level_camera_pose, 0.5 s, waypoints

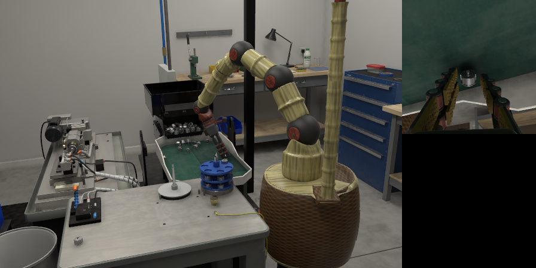R 99 708 1857, 42 91 -5, 10 1 100, 38. Base. Camera 690, -1 31 95, 100 4 0
R525677714542591495510501600038 B500500500

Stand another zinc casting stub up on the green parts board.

R525680714542591495510501599000
